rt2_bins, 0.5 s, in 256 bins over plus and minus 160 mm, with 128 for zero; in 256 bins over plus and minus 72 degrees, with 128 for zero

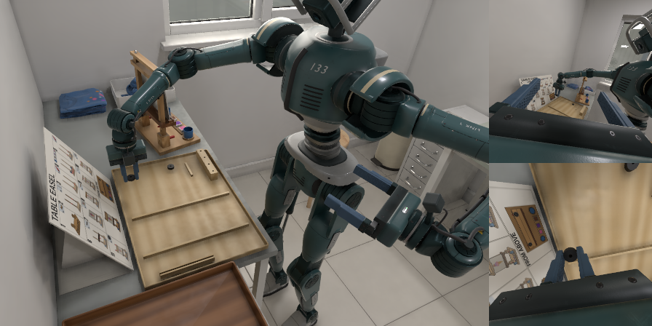R 577 -221 117, 0 0 -100, -100 9 0, 24. L 301 380 442, 34 -93 14, -94 -35 0, 110. Base. Camera 750 706 876, -43 -66 -61, -86 51 6

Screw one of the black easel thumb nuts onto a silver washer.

0 112 106 205 128 128 131 255 128 128 128 128 128 128 0 128 128 128
